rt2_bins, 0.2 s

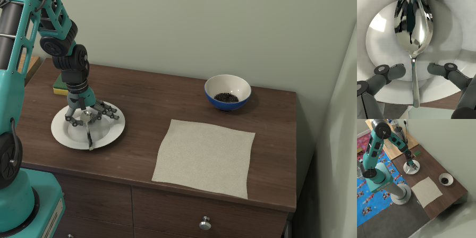R 412 -58 28, -7 -14 -99, 46 -88 9, 24, tips 0 -20 108, 19 86 108, 0 19 109, -19 86 108. Camera -541 -486 962, 74 12 -67, 19 -98 3

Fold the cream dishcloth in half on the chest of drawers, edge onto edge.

0 127 122 147 128 128 128 197 128 128 128 128 128 128 128 128 128 128 128 128
